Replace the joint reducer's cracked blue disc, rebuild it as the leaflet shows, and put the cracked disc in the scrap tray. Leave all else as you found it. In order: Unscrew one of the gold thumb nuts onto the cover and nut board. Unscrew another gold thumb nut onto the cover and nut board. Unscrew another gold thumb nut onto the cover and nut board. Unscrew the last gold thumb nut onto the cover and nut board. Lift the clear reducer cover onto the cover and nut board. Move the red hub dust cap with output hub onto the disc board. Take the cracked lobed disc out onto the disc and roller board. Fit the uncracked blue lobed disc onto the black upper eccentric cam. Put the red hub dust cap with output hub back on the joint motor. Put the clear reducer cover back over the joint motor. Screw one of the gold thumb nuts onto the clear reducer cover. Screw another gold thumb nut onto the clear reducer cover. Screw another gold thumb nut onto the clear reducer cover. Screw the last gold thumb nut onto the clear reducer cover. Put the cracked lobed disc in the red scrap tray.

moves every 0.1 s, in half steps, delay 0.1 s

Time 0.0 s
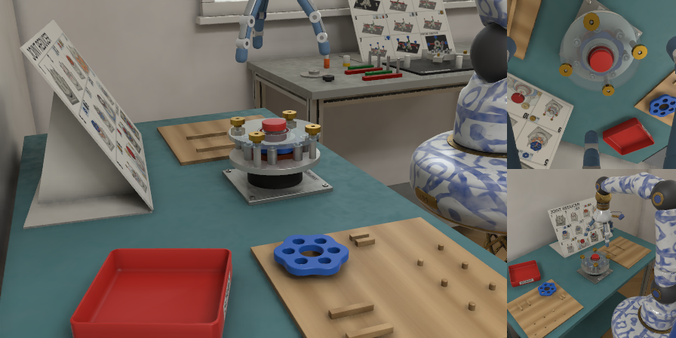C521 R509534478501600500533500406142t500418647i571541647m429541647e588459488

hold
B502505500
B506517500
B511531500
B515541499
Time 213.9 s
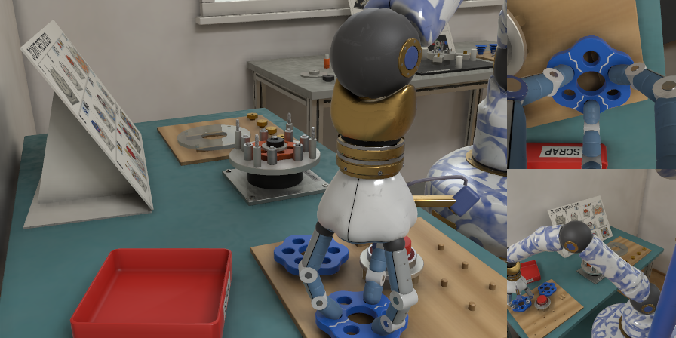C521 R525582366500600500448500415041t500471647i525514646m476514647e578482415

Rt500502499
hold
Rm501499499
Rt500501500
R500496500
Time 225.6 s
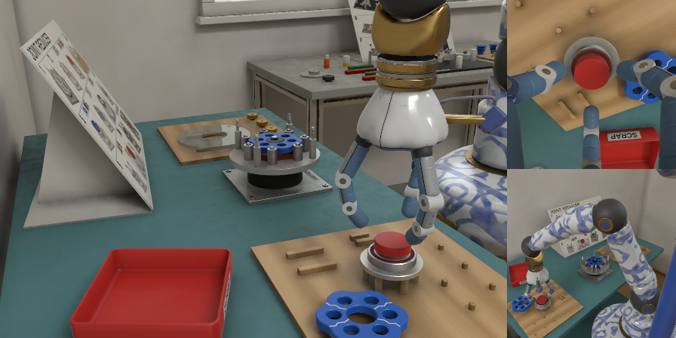C521 R538570388500600500434500424056t500464647i531518647m469518647e589465435

R500522500
R500520500
R502514499
hold
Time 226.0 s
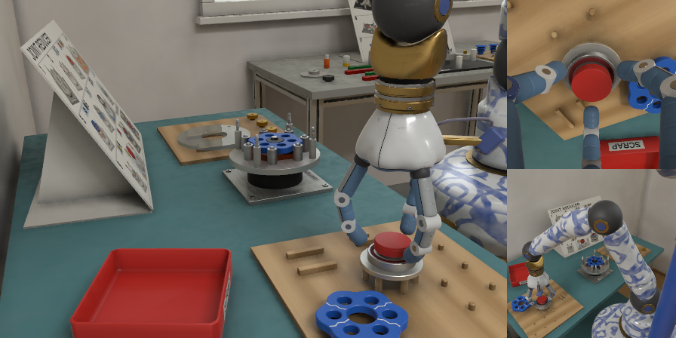C521 R538575388500600500434500424056t500464647i531518647m469518647e588466433

hold
hold
Rt500506500i495497500m505497500
hold
Rt500506500i495497500m505497500
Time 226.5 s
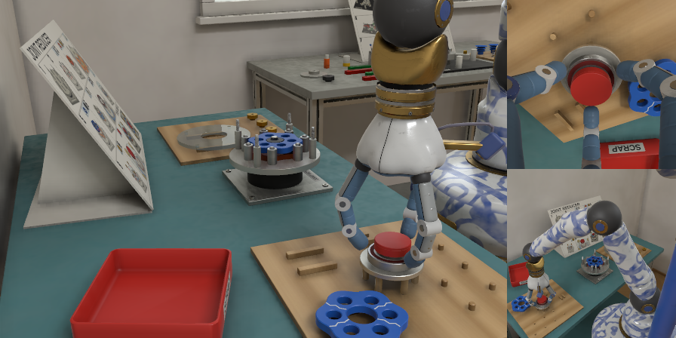C521 R538576388500600500434500424054t500466647i530517647m469517647e588466432

Rt500506500i495497500m505497500
Rt500506500i495497500m505497500
Rt500506500i495497500m505497500
Rt500500499i495497500m501500500
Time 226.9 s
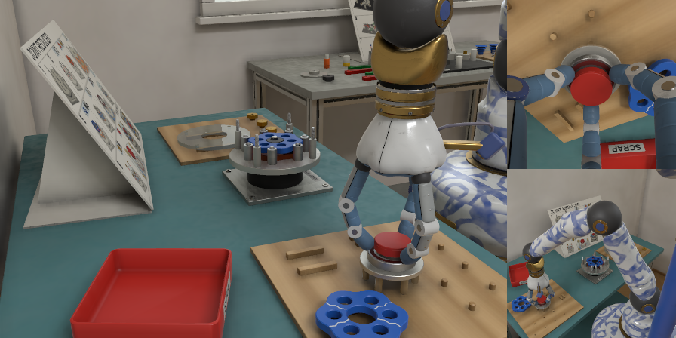C521 R538576388500600500434500424039t500473647i524514647m475514647e588466432

Rt500504498i495497498m506497498
Rt500509496i490494495m512493495
Rt500511496i489494494m513493494
Rt500510497
R500496500
R500490500
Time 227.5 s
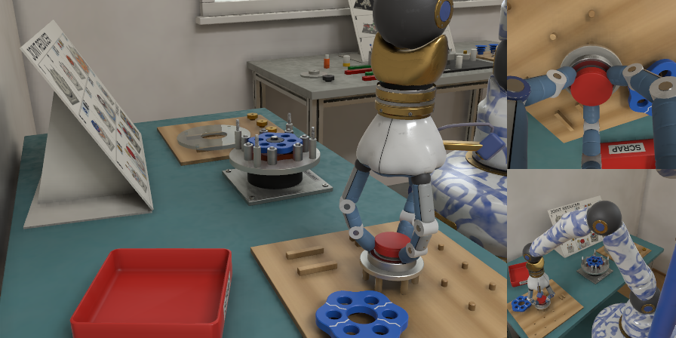C521 R538576388500600500434500424035t500475646i522512646m477513647e588466432

R500482500
R498476501
R498474501i488494495m512492495
R500476500t500510496i487493494m513492494
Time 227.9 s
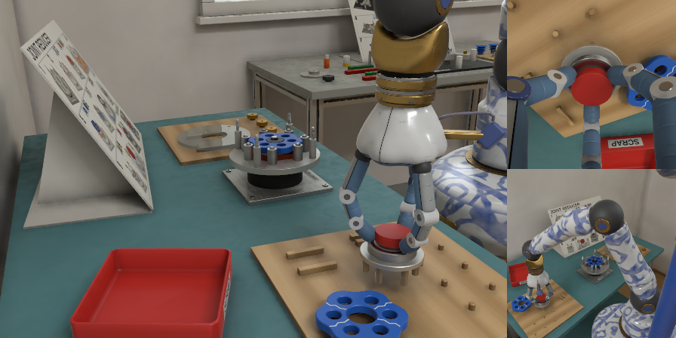C521 R538572388500600500434500424035t500475647i522513646m477513647e588466434

Rt500511496i485493494m514491494
Rt500513495i484492493m516490493
hold
hold
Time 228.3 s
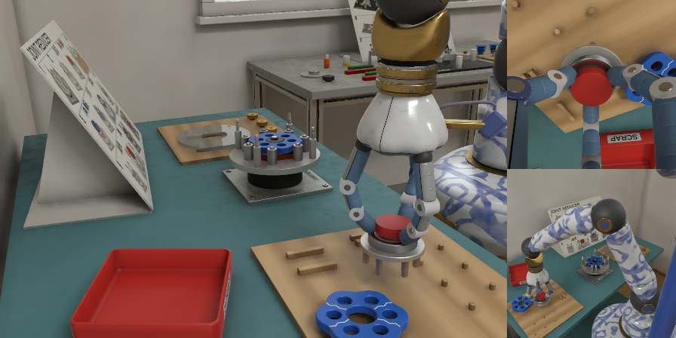C521 R538570388500600500434500424035t500475647i522513646m477513647e589465435

R496480512i485491493
R490464530
R478452563
R468448593
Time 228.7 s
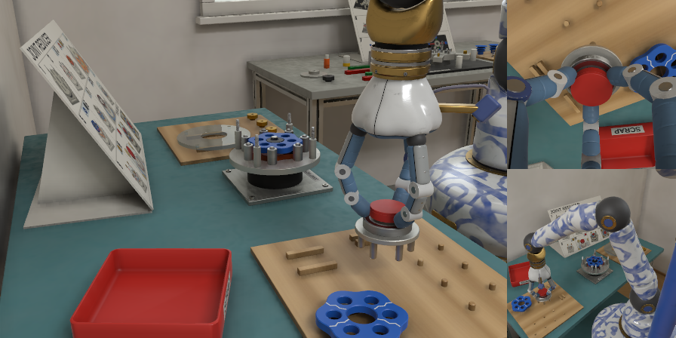C521 R536565392500600500435500424035t500475647i522513646m477513647e590464438

R459446610
R460448614
R456450616
R456450616
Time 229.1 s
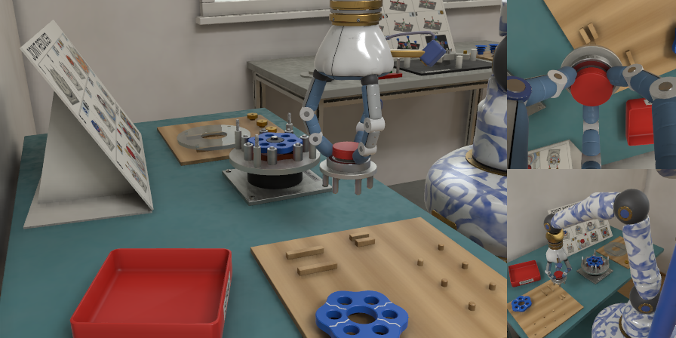C521 R528554415500600499435499424035t500475647i522513646m477513647e593459450

R458454618
R456462619503500501500
R453472623
R455482624
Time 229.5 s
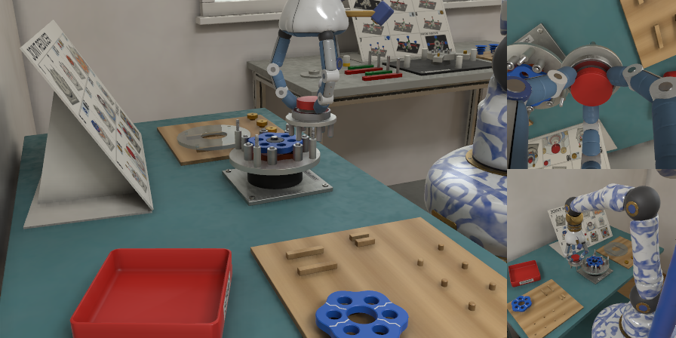C521 R519546440500600499435500424035t500475647i522513646m477513647e594458458

R456494623
R458504615
R467526588m517491492
R481544554e467512488
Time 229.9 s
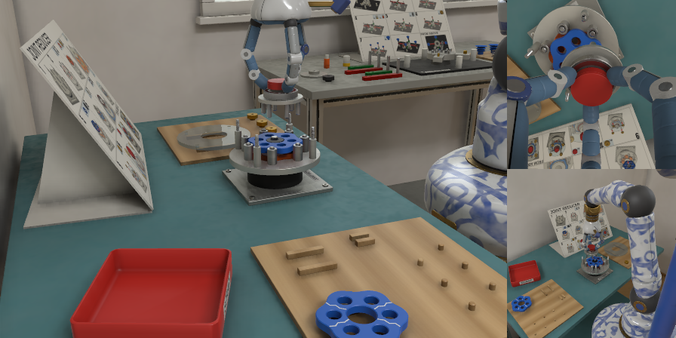C521 R510545465500600499435500424035t500475647i522513646m477513647e588459460

R491546524
R497538507
R500522500
hold
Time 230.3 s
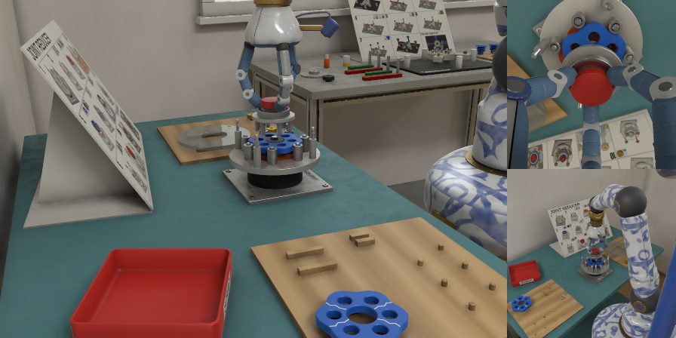C521 R508555470500600500435500424035t500475647i522512646m477513647e582461457

hold
R500498500
R500500500
R501508502
R501514502
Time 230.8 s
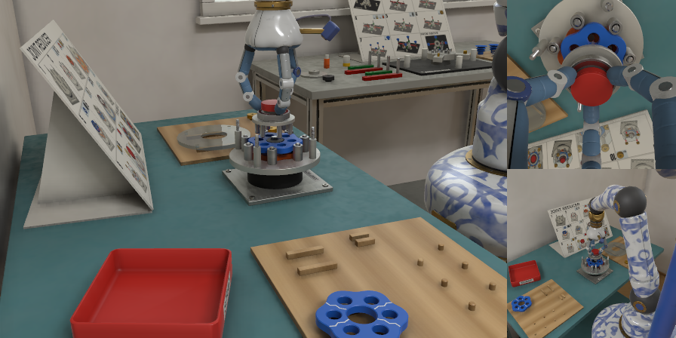C521 R508555470500600500435500424035t500475647i522512646m477513647e582461457

R501516502
R500514500
R500508500500498500500
hold
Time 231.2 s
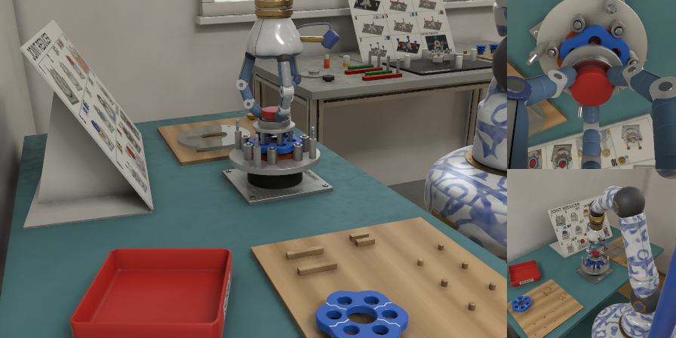C521 R508559470500600500435500424035t500475647i522512646m477513647e581462457

hold
R502504499
R500510500
R500514500
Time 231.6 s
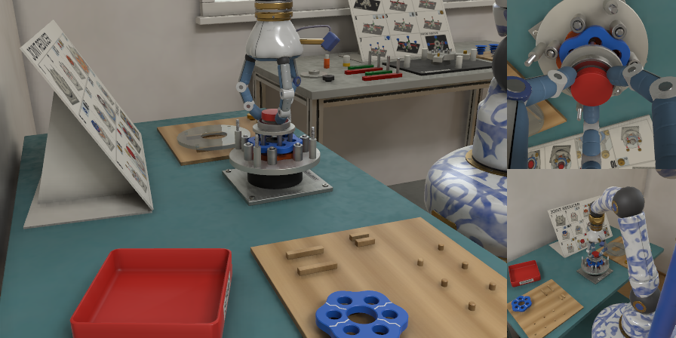C521 R508560470500600500435500424035t500475647i522512646m477513647e581462457

R500514500
R500512500
R500512500
hold
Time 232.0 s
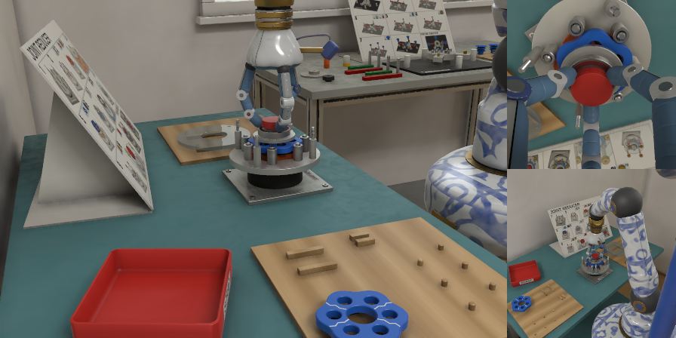C521 R508563470500600500435500424035t500475647i522512646m477513647e579463456

hold
R500502500t500509497i489494496m512493495
Rt500503499i496498499m504498499
Rt500499500i501500500m499500500
Rt500499500i501500500m499501500
R500500500t500498500i501501500m499501500
R501496502t500498500i502501500m498501500
R501490502t500494500i505503500m495503500
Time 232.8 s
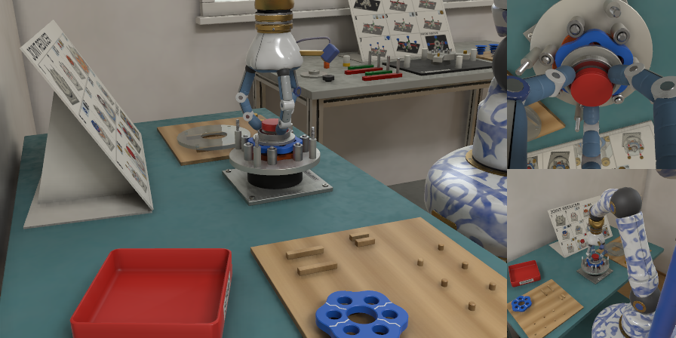C521 R508564470500600500435500424039t500473647i524513647m475514647e579463456

R500482500t500491500i507504500m493504500
R500476500t500493500m495503500
R500474500
R500476500
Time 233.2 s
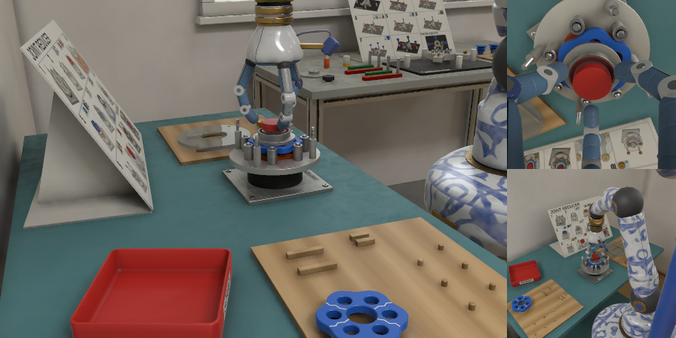C521 R508560470500600500435500424054t500465647i530517647m469518647e580462457

R500480500
hold
hold
hold
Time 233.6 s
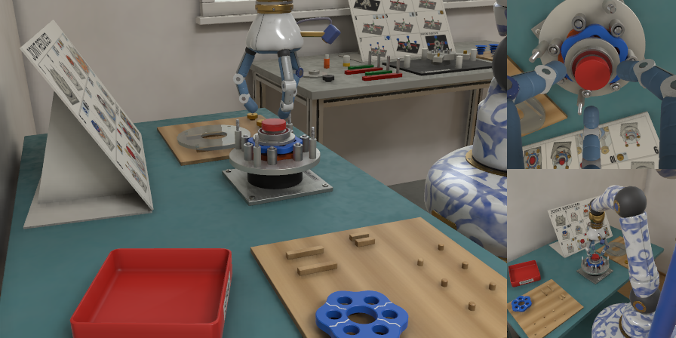C521 R508556470500600500435500424056t500464647i531518647m468518647e582461457

R491494515t500495500i504503500m496502500
R479490534t500489500i509506500m491505500
R462492564t500485500i513508500m487508500
R450496587t500483500i516509500m485509500
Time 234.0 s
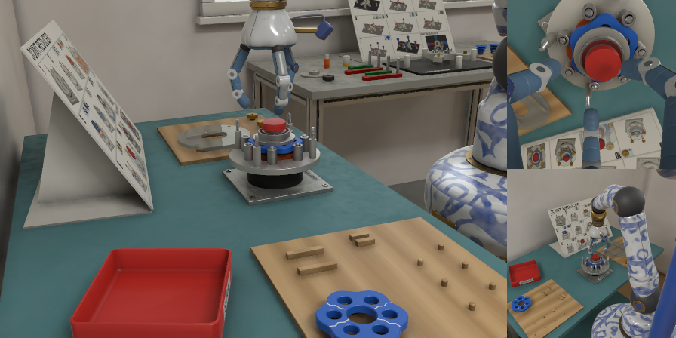C521 R505555475500600500435500424069t500457647i536521647m463521647e580462458

R444498603t500483500i516509500m484509500
R441500607501502502500t500482499i516509499m484509499
R440502608t500483499i516509499m484509499
R439508606t500485500i516509499m484509499
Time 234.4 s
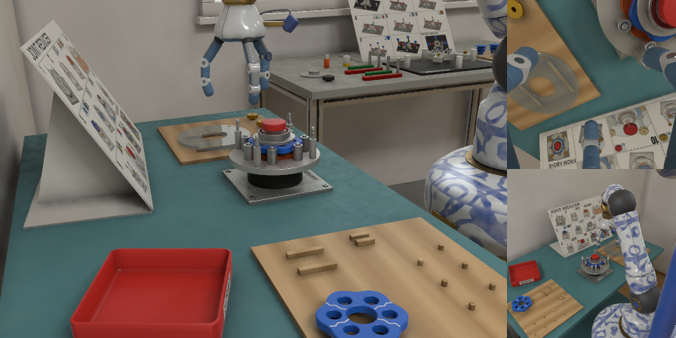C521 R493555497500600500435500424114t500435647i556532647m444532647e565469462

R443528601t500484499i516509498m484509498
R447550594t500482494i515509494m485509494e429566549
R458568573t500484493i512507493m488507493
R469576549t500489494
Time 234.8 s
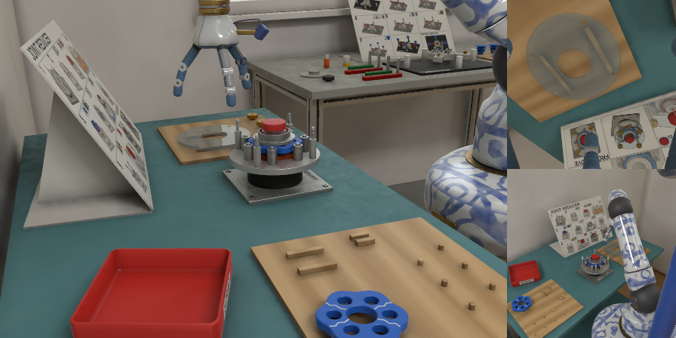C521 R481562517501600500435500424142t500413643i575544643m425543643e549482473

R483564529t500494497
R492544514t500499499i502501499
R496522505
hold
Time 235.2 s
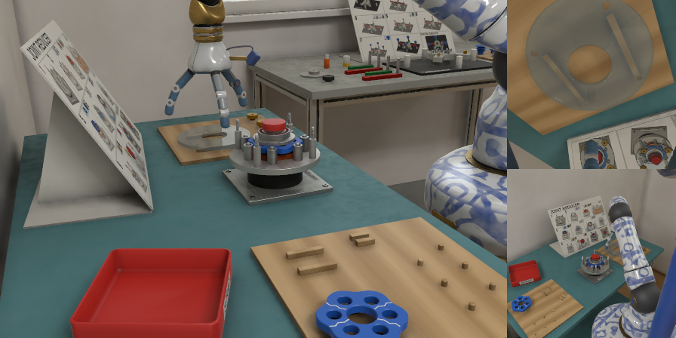C521 R478574523500600500435500424142t500405639i581547639m419546639e542491478

hold
hold
R503518501
R504536502
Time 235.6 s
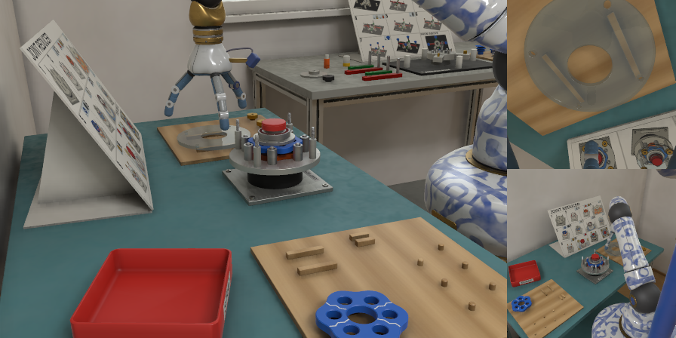C521 R477575523499600500435500424142t500406639i581547639m419547639e542491478

R501542502
R501538502
R503534501
R500526500
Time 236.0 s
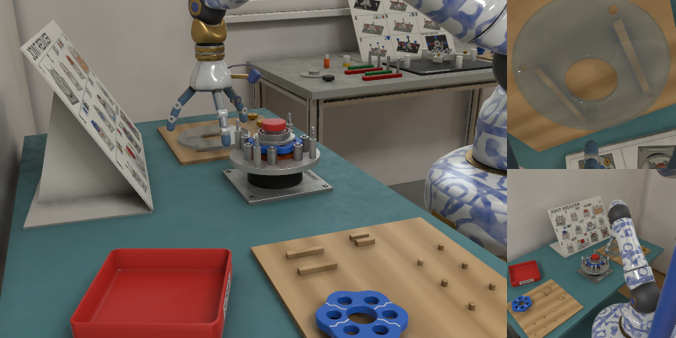C521 R478584524500600500435500424142t500406639i581547639m419547639e541493479

R500514500
R500504500
hold
hold
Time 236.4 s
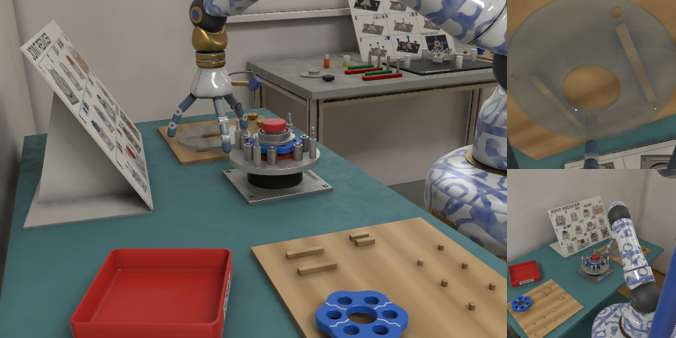C521 R478586524500600500435500424142t500406639i581547639m419547639e540494479

Rt500506504i496497503m503499502
hold
Rt500505503i496498503m503499502
Rt500504502i497498502m502498502
Ri497498502m502498502
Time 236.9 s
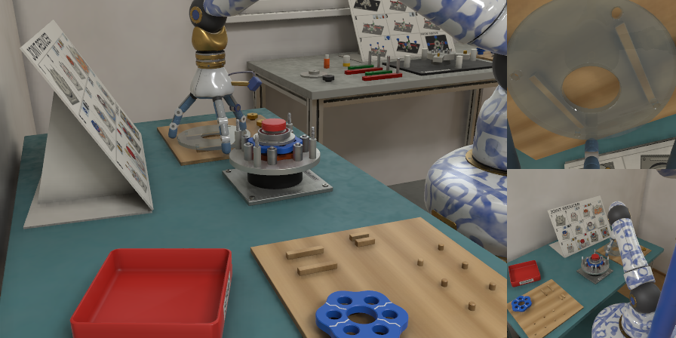C521 R478586524500600500435500424142t500412643i577544642m422545641e540494479

Ri496498502m502498502
Rt500502501i497499502m503498502
Rt500502501i497499502m503498502
Rt500502502i498499502m503499503
Rt500500501i500500501m503499502
Rt500498499i501500500m505498503
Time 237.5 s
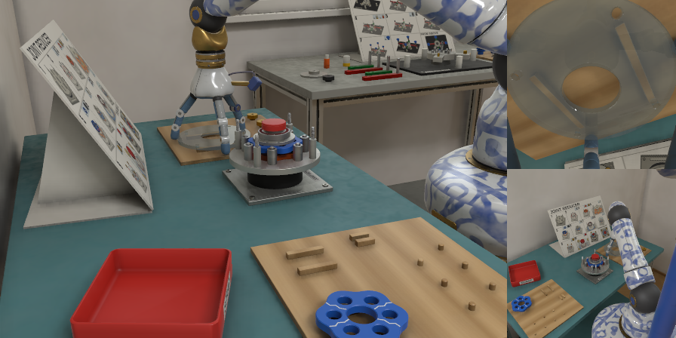C521 R478586524500600500435500424142t500415645i574543645m425543644e540494479

Rt500504501i493496503m507496503
Rt500513504i482490506m518490506
Rt500522506i471484507m529484507
Rt500523506i469482507m532482507
R500498500i470483507
R500492500
R500486500
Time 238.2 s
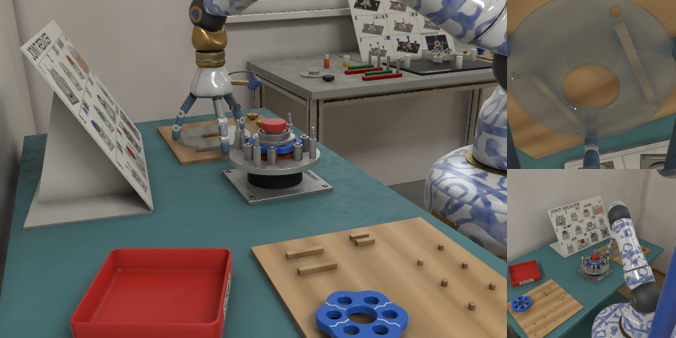C521 R478586523500600500435500424142t500417646i572541646m428541646e540494479

R500486500
R500492500
R500496500
hold
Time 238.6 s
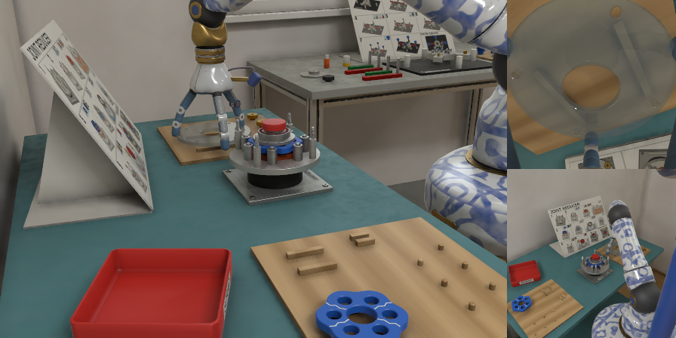C521 R478584524500600500435500424142t500417646i572541646m428541646e540493479

hold
R504480495
R508460486
R515432474
R519410462
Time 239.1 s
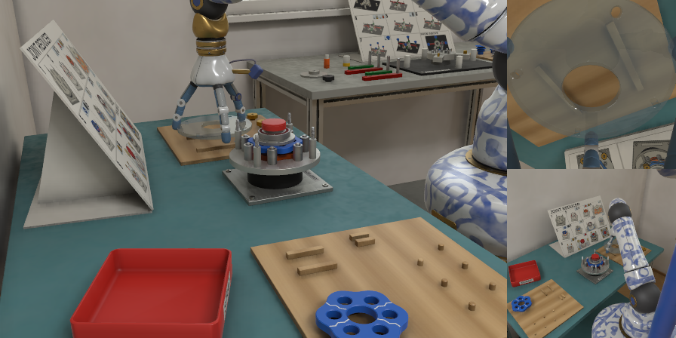C521 R479578521499600500435500424142t500417646i572541646m428541646e542491478

R527400453e544446461
R534404441499502498500
R543426422
R553450406
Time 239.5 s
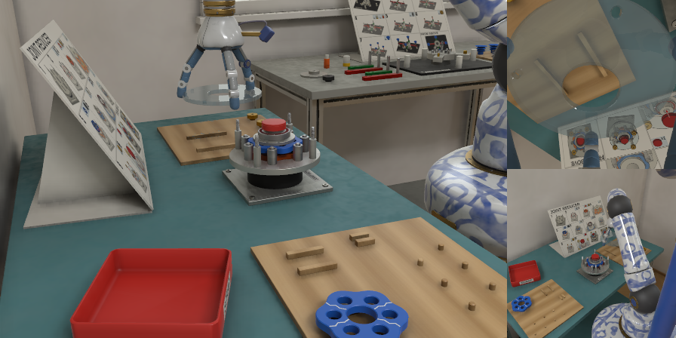C521 R485558510499600500434499425142t500417646i572541646m428541646e552479470

R556474397
R559486393
R559494393
R559498393
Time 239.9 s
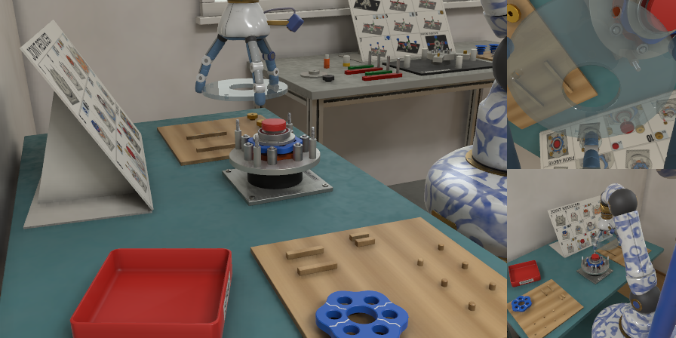C521 R497554489499600500434499425142t500417646i572541646m428541646e568467461

R551512407
R539526426
R524534455
R508532483
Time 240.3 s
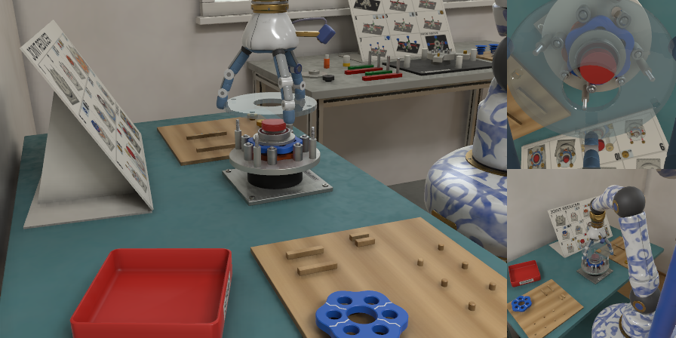C521 R507557471499600500434500425142t500417646i572541646m428541646e580462458

R502520499
hold
R502498499
hold
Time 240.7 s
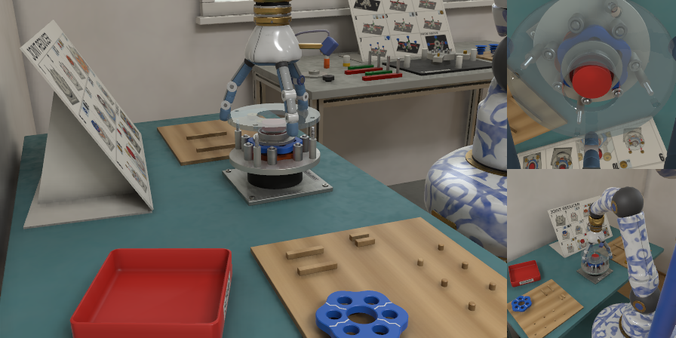C521 R508561470500600500434500425142t500417646i572541646m428541646e580462457

R500500500
R500506500
R500514500
R500518500e491504489
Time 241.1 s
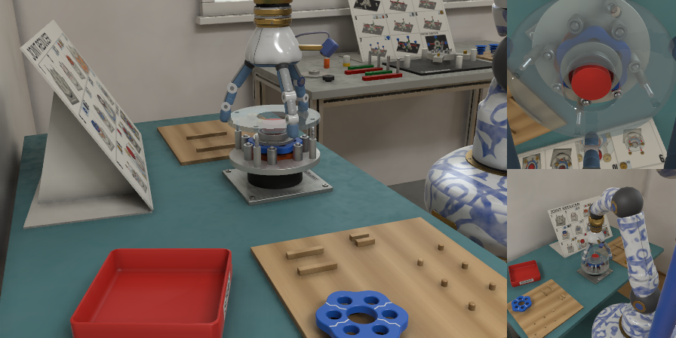C521 R508562470500600500434500425142t500417646i572541646m428541646e579462457

R500514500
R500508500
hold
hold
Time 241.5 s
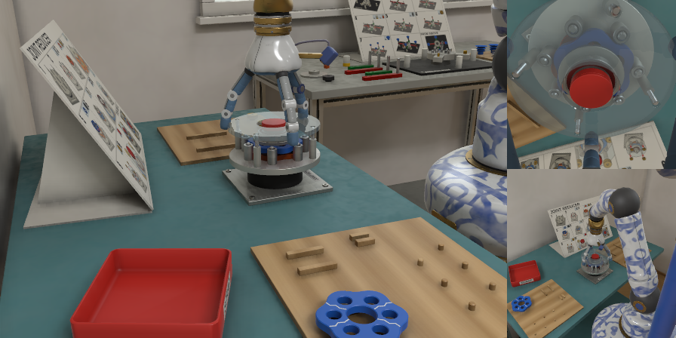C521 R508565470500600500434500425142t500417646i572541646m428541646e578463455

hold
R500506500
R500514500
R500518500
R500516500t499521506i470484507m531481507
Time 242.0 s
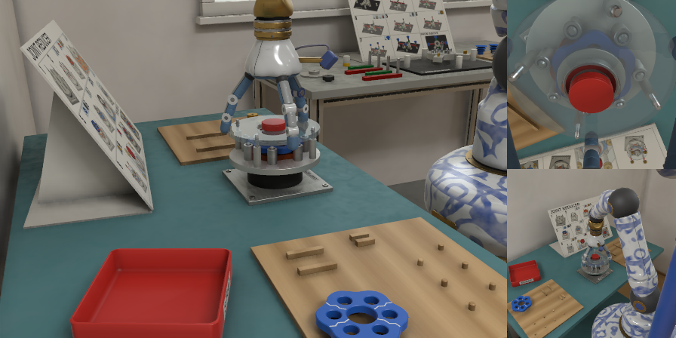C521 R508567470500600500434500425142t500417646i572541646m428541646e577464455

R500510500
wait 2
Rt499511503i485492505m516491505
Rt500501500i500500501m500500501
Rt500499500i501500500m499501500
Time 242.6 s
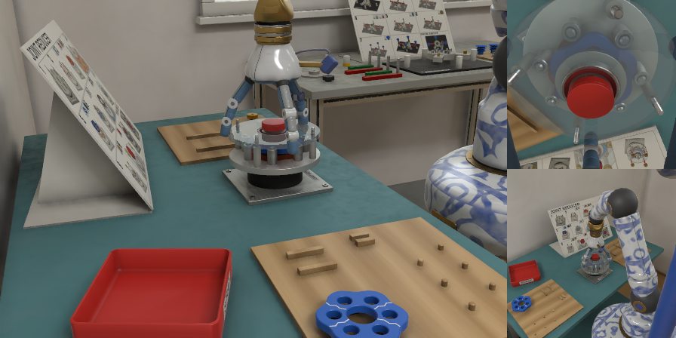C521 R508568470500600500434500425142t500416645i572541646m428541646e576464455

Rt500499500i501501500m499501500
R500500500t500498499i500500499m500500499
R500496500t500498499i501501499m499501499
R500490500t500493495i506504495m494504495
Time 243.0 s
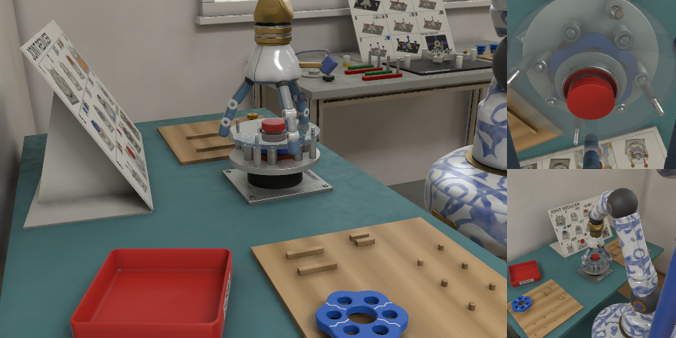C521 R508568470500600500434500425142t500413644i574543645m425543645e576464455

R501482502t500492495i508505494m492505494
R501478502t500495496i506504495m494503495
R500474500i503502498
R499476498
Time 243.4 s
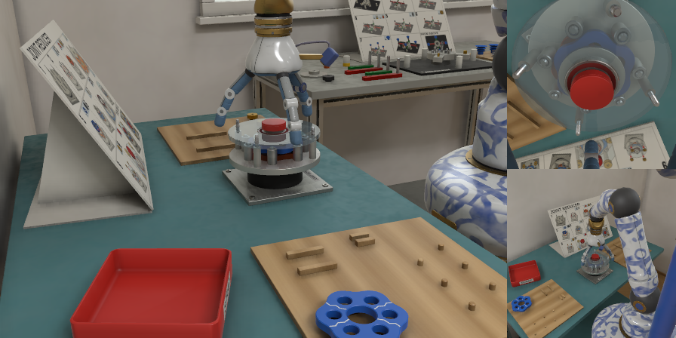C521 R508564470500600500434500425142t500406639i581547639m419547639e578463455

R500480500
hold
hold
R500500500m501500501
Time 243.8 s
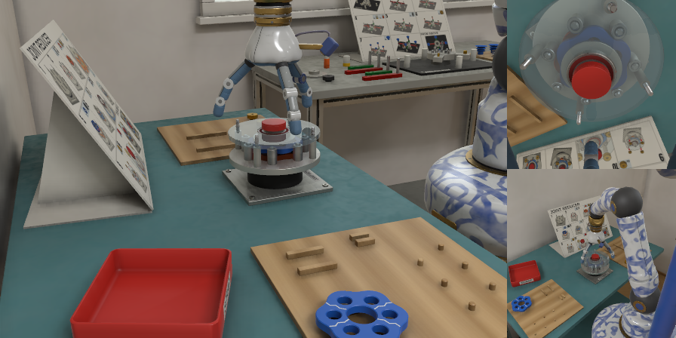C521 R508561470500600500434500425142t500406639i582547639m418547639e579462456

Rt500500501
R501496502500502500500t500502502i496497503
R500484507500504500500t500508505i491495506m506497504
R503470520500508500500t500513507i488493507m511494507
R508470554500512500500t500512506i489494505
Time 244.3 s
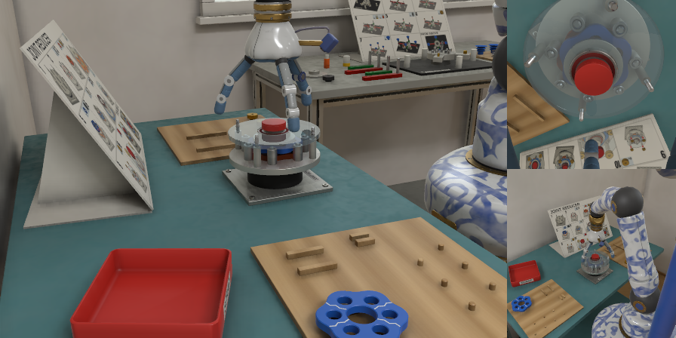C521 R508559471500600500432500426142t500410642i577544643m421545641e580462456

R512478589500516500500t500508503i490494502m509495504
R512488610500518500500t500505501i491495501m508495502
R513496616500518500500t500504500i489494500m511494501
R514502618502518499500t500505500i490494500m510494500
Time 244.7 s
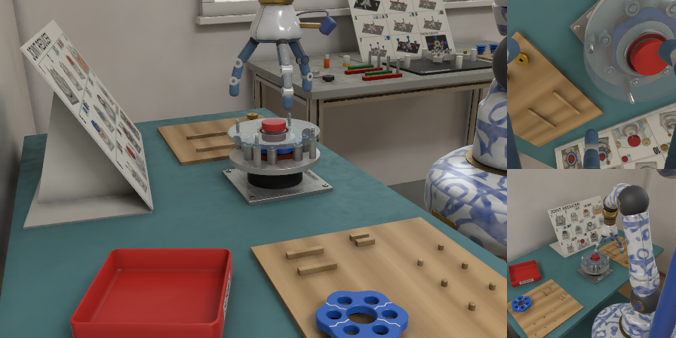C521 R510555490500600499424499435136t500422647i563537647m434538647e581461461

R516510617502518499500t500507500i490494500m509495500
R514536602502516499500t500510500i490494500m509495500
R511564583503516501500t500509500i490494500m509494500e446528519
R506584555501518502500t500509500i490494500m509494500e445530513
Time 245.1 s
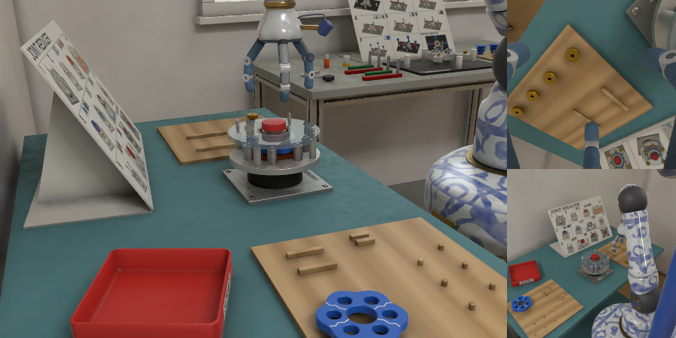C521 R513560514500600500416500445110t500432647i551529647m446531647e573465467

R504584530501518502500t500508500i490494500m509494500
R501566513503514501500t500509500i490494500m510495500
R500546504503510501500t500509500i490494500m510495500
R500522500501506502500t500509500i489494500m510494500
